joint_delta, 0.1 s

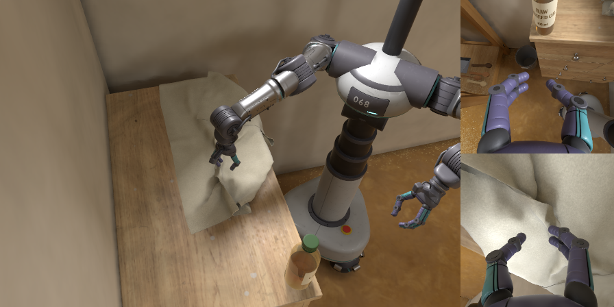R joints 114 -6 -42 49 -139 76 -119, 452 -262 925, 0 -1 -100, 5 -100 1, 27, tips 0 -19 97, 8 18 97, -8 19 96. L joints 119 51 77 90 102 59 -95, 453 182 1038, 56 -33 -76, -65 -74 -15, 21, tips 0 16 96, 8 -15 97, -8 -16 97. Torso joints 266. Camera 1003 78 1790, -54 -32 -78, -51 86 0

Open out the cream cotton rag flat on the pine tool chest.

R499484487517516499584499t500501500i500500500m500500500 L500500500500500500500501t500500500i500500500m500500500
